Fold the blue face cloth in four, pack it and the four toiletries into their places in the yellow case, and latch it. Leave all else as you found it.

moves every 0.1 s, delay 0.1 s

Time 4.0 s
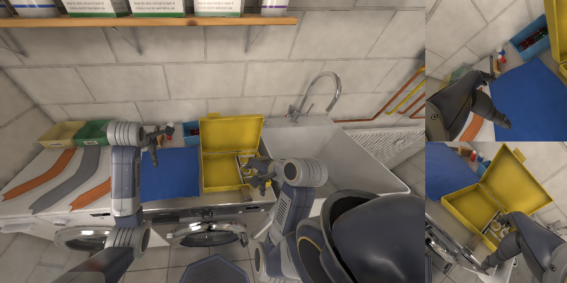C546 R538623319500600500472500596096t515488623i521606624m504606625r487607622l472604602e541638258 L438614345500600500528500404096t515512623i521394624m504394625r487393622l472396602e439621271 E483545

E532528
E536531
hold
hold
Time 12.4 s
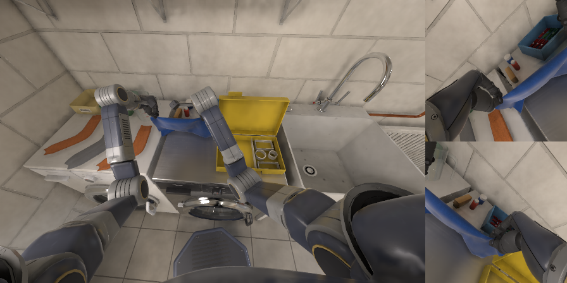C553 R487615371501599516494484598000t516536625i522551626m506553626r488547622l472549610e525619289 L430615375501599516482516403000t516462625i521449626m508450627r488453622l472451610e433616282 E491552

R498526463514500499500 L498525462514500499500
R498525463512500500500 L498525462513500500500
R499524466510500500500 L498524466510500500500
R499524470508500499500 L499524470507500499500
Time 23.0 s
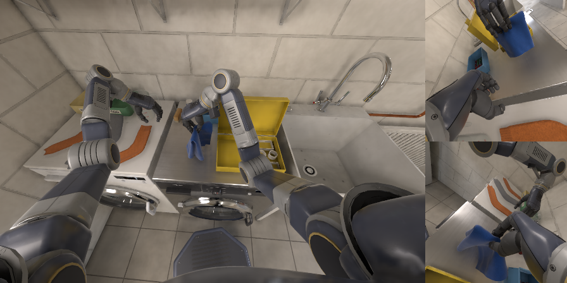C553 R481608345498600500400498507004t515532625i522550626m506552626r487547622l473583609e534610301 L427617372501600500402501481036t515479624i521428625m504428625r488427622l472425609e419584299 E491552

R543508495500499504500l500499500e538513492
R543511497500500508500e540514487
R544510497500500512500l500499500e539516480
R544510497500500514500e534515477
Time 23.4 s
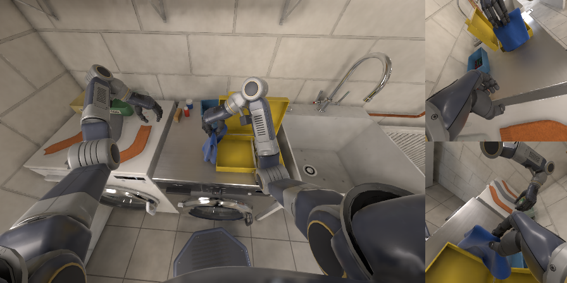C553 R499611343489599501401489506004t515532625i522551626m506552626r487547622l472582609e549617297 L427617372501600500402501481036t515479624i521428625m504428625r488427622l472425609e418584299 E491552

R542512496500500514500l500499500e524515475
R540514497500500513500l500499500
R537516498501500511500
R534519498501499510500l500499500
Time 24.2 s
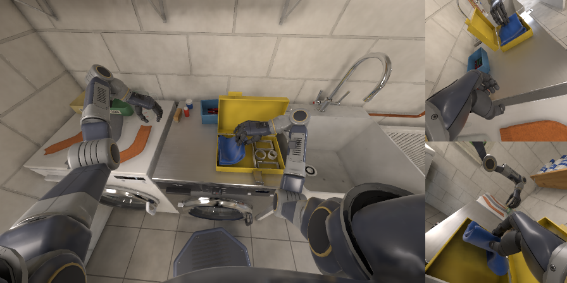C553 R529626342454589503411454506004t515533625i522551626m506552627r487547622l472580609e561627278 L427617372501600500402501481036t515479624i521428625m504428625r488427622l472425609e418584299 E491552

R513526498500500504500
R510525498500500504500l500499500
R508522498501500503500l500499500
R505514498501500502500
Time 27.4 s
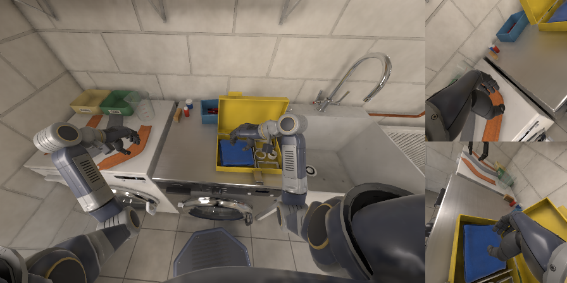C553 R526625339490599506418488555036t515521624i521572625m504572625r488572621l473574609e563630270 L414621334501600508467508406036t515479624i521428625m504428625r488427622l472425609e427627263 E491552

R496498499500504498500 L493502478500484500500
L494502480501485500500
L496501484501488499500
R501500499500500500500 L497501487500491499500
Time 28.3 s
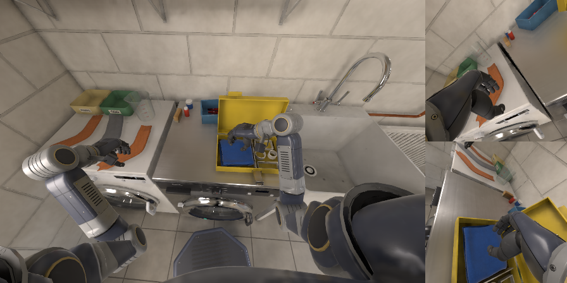C553 R524625339493600505420491560036t515521624i521572625m504572625r488572621l473574609e562630271 L410622322500600509496509400036t515479624i521428625m504428625r488427622l472425609e433632252 E491552

B503507508
B508518521
B512530535
B516541547
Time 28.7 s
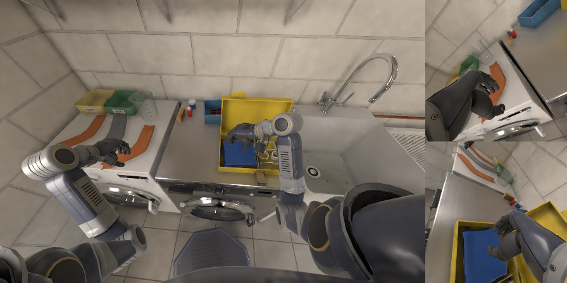C552 R523625339492600505420490560036t515521624i521572625m504572625r488572621l473574609e560630271 L409621323500600509496509401036t515479624i521428625m504428625r488427622l472425609e430632252 E491552

B519550557
B521556563
B521558566
B521556565
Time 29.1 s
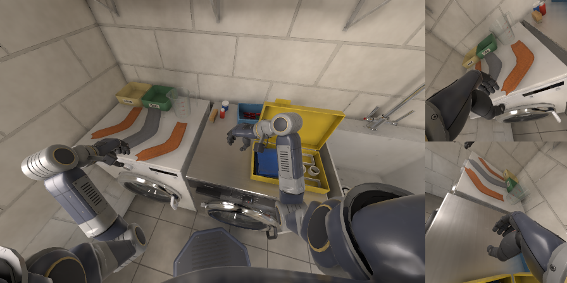C553 R524625339493600505420491560036t515521624i521572625m504572625r488572621l473574609e562630270 L409622322500600509496509400036t515479624i521428625m504428625r488427622l472425609e432632251 E491552

B519552559
B516544551
B513534540
B509522526
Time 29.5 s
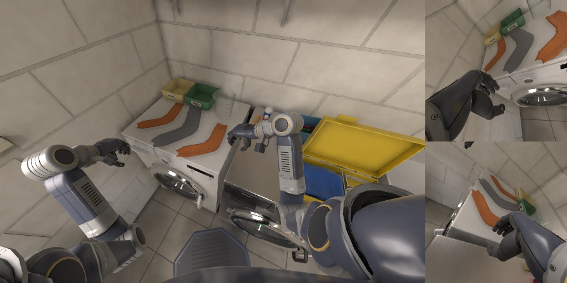C553 R525625338493600505420492560036t515521624i521572625m504572625r488572621l473574609e564630270 L410622322501600509496509400036t515479624i521428625m504428625r488427622l472425609e434632251 E491552

B504510511
hold
hold
hold
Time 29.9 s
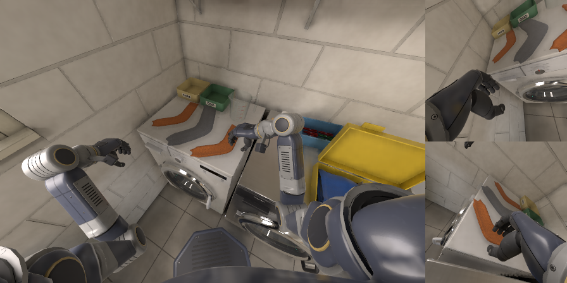C553 R525625339493600505420491560036t515521624i521572625m504572625r488572621l473574609e564630270 L411622322501600509496509401036t515479624i521428625m504428625r488427622l472425609e434632251 E491552

hold
hold
hold
hold
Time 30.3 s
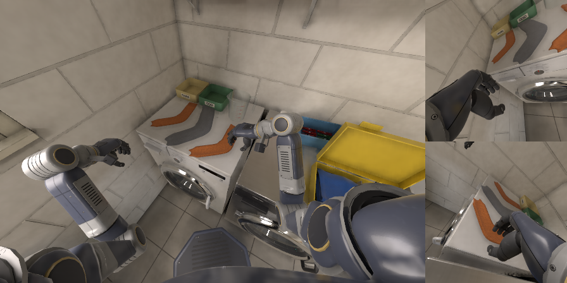C553 R524625339493600505420491560036t515521624i521572625m504572625r488572621l473574609e563630271 L410622322500600509496509400036t515479624i521428625m504428625r488427622l472425609e433632252 E491552

hold
E493500
E472498
E440494
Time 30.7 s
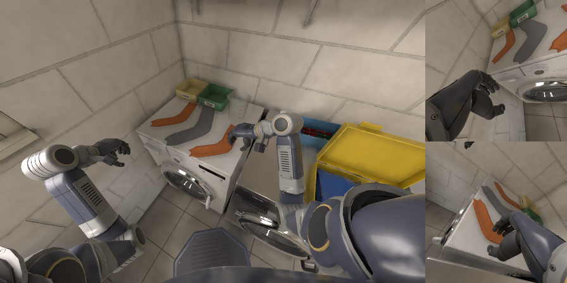C553 R523625339493600505420491559036t515521624i521572625m504572625r488572621l473574609e562630271 L409622322500600509497509400036t515479624i521428625m504428625r488427622l472425609e433632251 E491552

E408490
E384487
E375486
E382487
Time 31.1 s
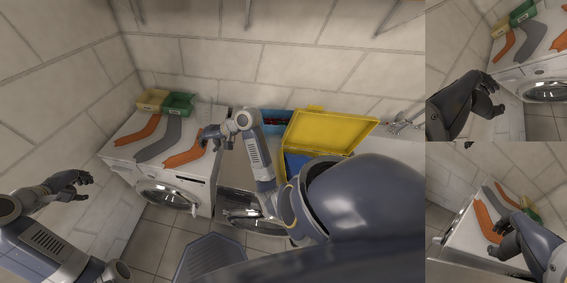C551 R486626341491600502405491530036t515521624i521572625m504572625r488572621l473574609e545631290 L384623288497600509529509405036t515479624i521428625m504428625r488427622l472425609e429633229 E472550

E406490
E441494
hold
hold
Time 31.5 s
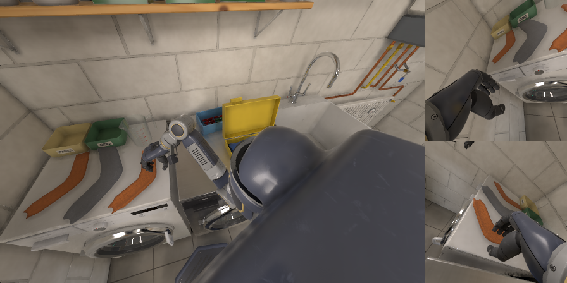C548 R439627325491600499401491486036t515521624i521572625m504572625r488572621l473574609e514632304 L369624233494600507567509427036t515479624i521428625m504428625r488427622l472425609e435634199 E447547

hold
hold
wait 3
Rt500497501i500504501m500501500
Rt500488502i501515502m500509501r500491497l501496499
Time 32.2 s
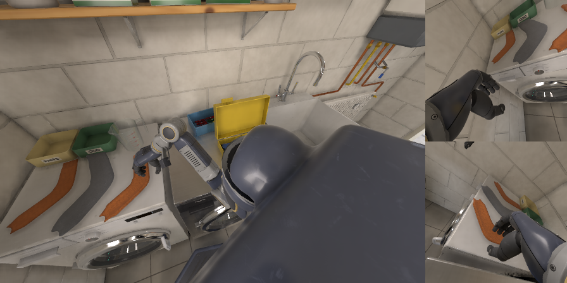C548 R435627323491600498402491483036t515521624i521572625m504572625r488572621l473574609e511632304 L369624229493600507570509429036t515479624i521428625m504428625r488427622l472425609e436634197 E444547

Rt500477501i501522501m501521501r501474479l504477491
Rt500475499i502528498m502528500r502468458l507465472
Rt500478497m502525499r503478454l505471457
Rr501494467l502487463
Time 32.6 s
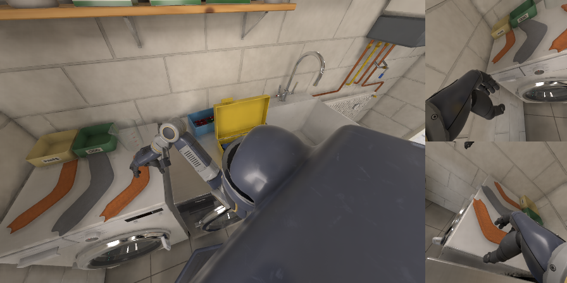C548 R435627323491600498402491483086t515497625i523600626m505597626r489542590l478544591e511632304 L369624229493600507570509429036t515479624i521428625m504428625r488427622l472425609e436634197 E444547

Ri501503499m501506499l500499481
Rr500501496l500502493
R502500501t500507501i500497501m500497500r500500498l500501496
R508500509501500500500t500511501i500488501m500488500
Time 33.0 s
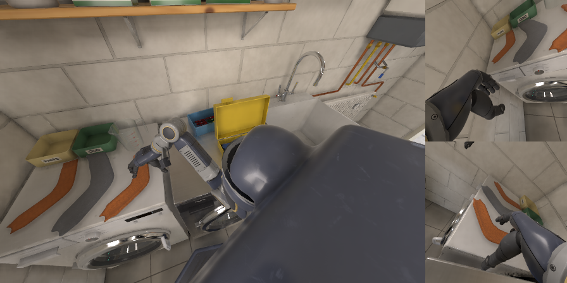C548 R435627323491600498402491483096t515488623i524605625m506606625r490540567l479539562e511632304 L369624229493600507570509429036t515479624i521428625m504428625r488427622l472425609e436634197 E444547

R517501520503500500500t500514501i500488501m500488500
R525502532504499500500t500512500i500490500m500488500
R530502540505499499500t500512500i500491499m500488500
R527501546505499499500t500506500i500490500m500488500
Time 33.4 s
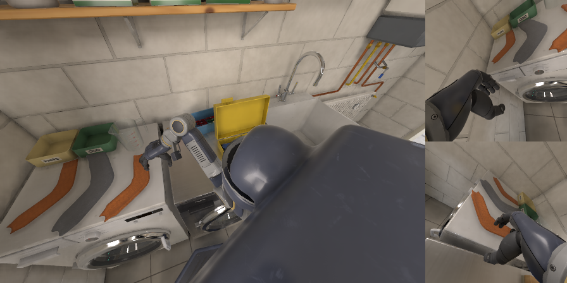C548 R443628334492600503402492482072t515504625i524591626m506592625r490540566l478539560e513632305 L369624229494600507570509429036t515479624i521428625m504428625r488427622l472425609e436634197 E444547

R519501550505499499500t500507500i500491500m500495500
R507501552506499499500m500495500
R496500552507499499500i500499500m500498500
R489500551506500499500t500512499i500496499m500493499r500501498l501501498
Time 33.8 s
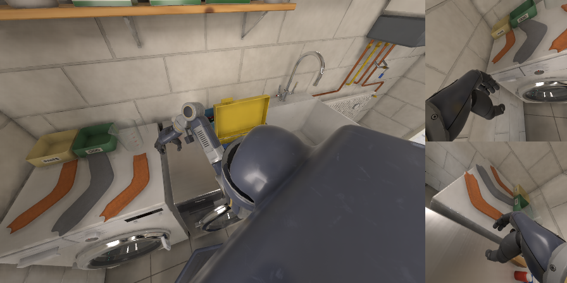C548 R449628356493599510402495479055t515512624i524581626m506583625r490540566l478539560e515628313 L369624229493600507570509429036t515479624i521428625m504428625r488427622l472425609e436634197 E444547

R484500549506500500500t500502500i500498500m500498500r500501500l501500500
R482500549506499500500t500498500i500499500
R481500548507499500500i500502500m500502500r500500501
R482501544507500500500i500501500
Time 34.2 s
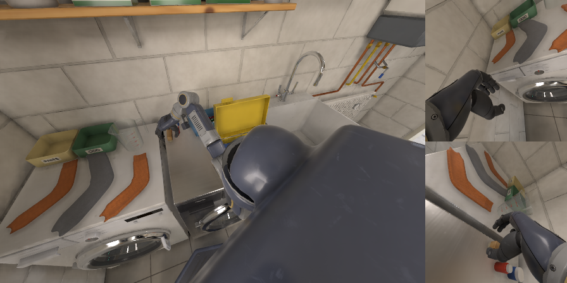C548 R443629379494598518402498478050t515515624i524580626m506580625r490541566l479539560e511619326 L369624228493600507570509429036t515479624i521428625m504428625r488427622l472425609e436634197 E444547

R483502538506500500500t500499500m500501500
R488505527504500500500
R493509517
R496508509
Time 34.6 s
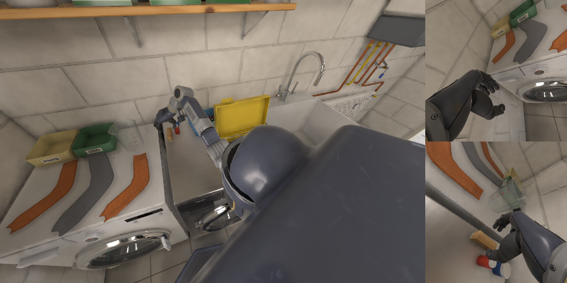C548 R437631394494597524402500478053t515513624i524581626m506581625r490541566l479539560e506610334 L369624228493600506570509429036t515479624i521428625m504428625r488427622l472425609e436634197 E444547

R498503503
hold
hold
hold
R501510499t500504500i500497500m500497500
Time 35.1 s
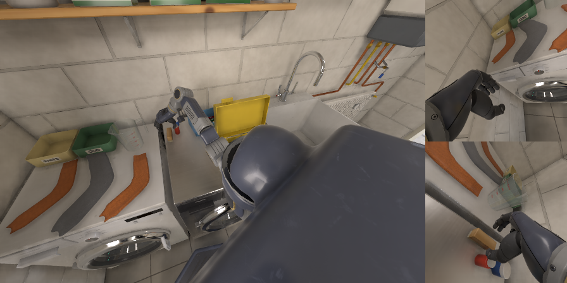C548 R436632396494597525402500478053t515513624i524581626m506581625r490541566l479539560e505609334 L369624228493600506570509429036t515479624i521428625m504428625r488427622l472425609e436634197 E444547

R501519499t500505500i500495500m500495500
R500522499t500505500i500495500m500495500
R500518499501500500500t500502500i500499500m500499500e503504497
R500510499t500508499i500496499m500497499r500500499l500500499
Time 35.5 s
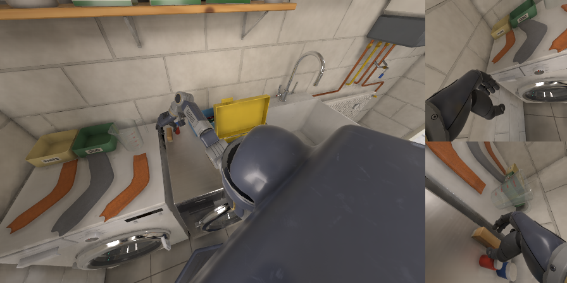C548 R436639396494597525402500478044t515517624i524576626m506577625r490541566l479539560e505611333 L369624228493600506570509429036t515479624i521428625m504428625r488427622l472425609e436634197 E444547

Rt500501500i500498500m500499500r500499500l500501500
Rt500507499i500495499m500496499r500500499l500500499
Rt500497500i500501500m500500501r500500501l500500501
Rt500502500i500497500m500497500
Rt500509501i500490501m500489501
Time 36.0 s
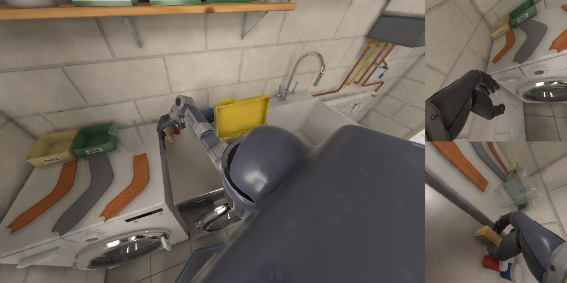C548 R436642396494597526402500478035t515523624i524572625m506574625r490540565l479539559e506612332 L369624228493600506570509429036t515479624i521428625m504428625r488427622l472425609e436634197 E444547

Rm500488500
Rt500511500i500488500m500488500
Rt500503499i500497499m500499499l500500499
Rt501511497i499496498m500497498r500500498l500500498
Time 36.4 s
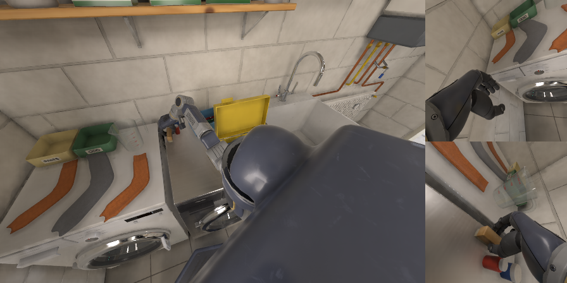C548 R436642396494597526402500478024t515526626i524565626m506565626r490540566l479539560e506612332 L369624228493600506570509429036t515479624i521428625m504428625r488427622l472425609e436634197 E444547

R501500500t502518494i498494497m500495496r500500497l501500497
Rt502520494i498492497m500493497
Rt502519494i499489497m499490496r500500497l501501497
Rr500500497
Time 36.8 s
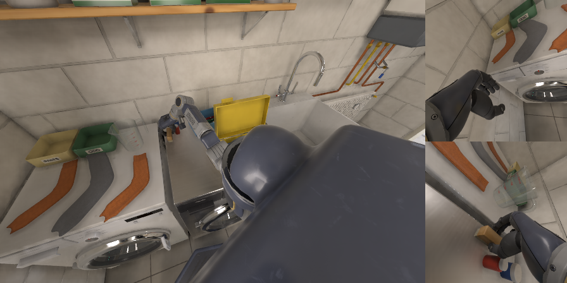C548 R436642396494597525402500478023t515528624i524566626m507566625r490540564l479539557e506612332 L369624228493600506570509429036t515479624i521428625m504428625r488427622l472425609e436634197 E444547

Rl500500498
Rm500491497r500500497l500500498
hold
R502497498i498490497r500501497l500501498
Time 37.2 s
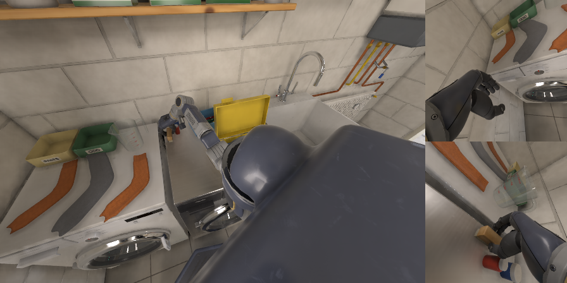C548 R436642396494597526402500478023t515528624i524565626m506566625r490540560l479540554e506612332 L369624228493600506570509429036t515479624i521428625m504428625r488427622l472425609e436634197 E444547

R507490494
R514483488500501500500r500501498l500501498
R525483480500507500500
R534488473500513500500r500501498l500501498
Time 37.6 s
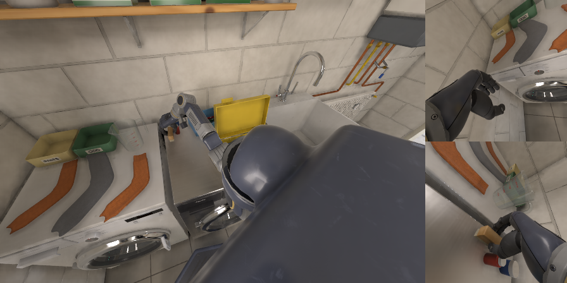C548 R440637393495596526402500480023t515528624i524565626m507566625r490541558l478541552e508613331 L369624228494600506570509429036t515479624i521428625m504428625r488427622l472425609e436634196 E444547

R539491468499516500500
R541492466499516500500
R542493466500515499500r499502499 L500500499
R542493465500515499500
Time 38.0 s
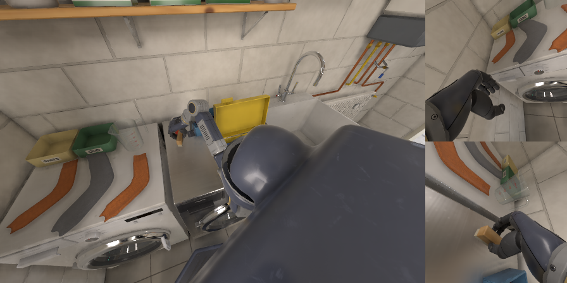C548 R457633379500596526400499503023t515528624i524565626m507566625r490542556l478542551e516625318 L369624228493600506570509429036t515479624i521428625m504428625r488427622l472425609e436634197 E444547

R543493465499515499500
R545493467499514500500
R547494471499514500500
R548494475499515499500
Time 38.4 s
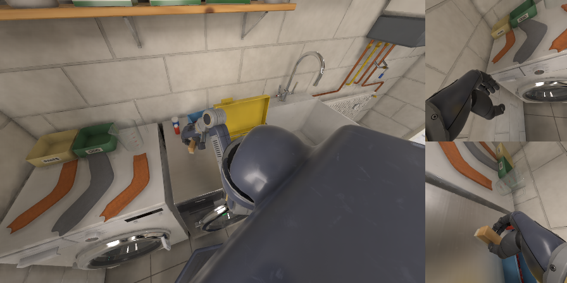C548 R479630364506596526404499527023t515528624i524565626m507566625r490543556l478542551e521634297 L369624229494600506570509429036t515479624i521428625m504428625r488427622l472425609e436634197 E444547

R550494480499516499500
R553495487499516499500
R555495494499515499500
R555495499500515499500
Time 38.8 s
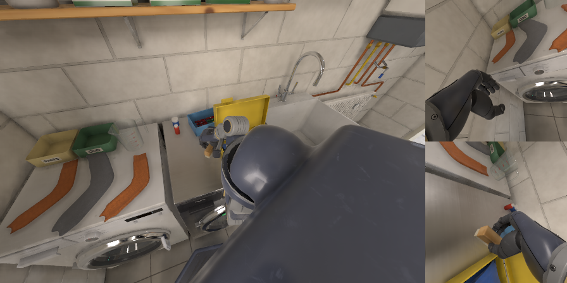C548 R498628358512597523411499547023t515528624i524565626m507566625r490543556l478542551e521636289 L369624229494600507570509429036t515479624i521428625m504428625r488427622l472425609e436634197 E444547

R555495503500515500500
R555495505499515500500
R555495506499514499500
R555494506500514499500e515496513
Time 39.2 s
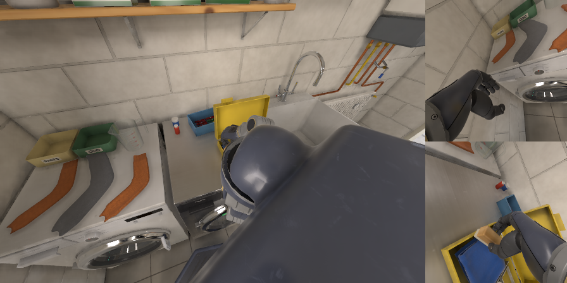C548 R522626359516597520424500565023t515528624i524565626m507566625r490543556l478542551e523636290 L369624229494600507570509429036t515479624i521428625m504428625r488427622l472425609e436634197 E444547

R555494506500514499500
R554494506500515500500
R554494505500515500500
R554495504500515499500
